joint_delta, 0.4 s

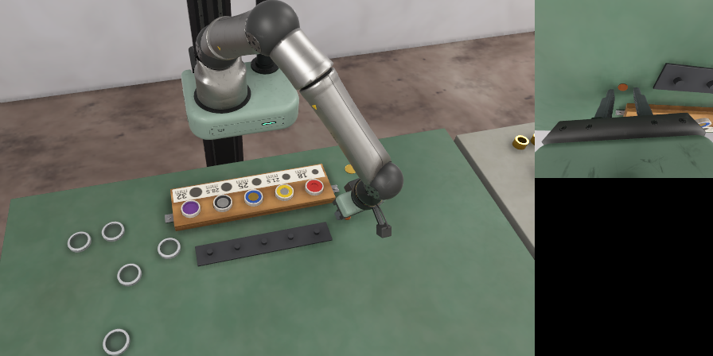R joints -12 48 21 89 -11 65 22, 485 234 20, -35 -8 -93, 22 -97 0, 34. Torso joints 555. Base. Camera 1066 -98 919, -62 14 -77, 22 98 0

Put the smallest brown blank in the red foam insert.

R499505499500499495500494
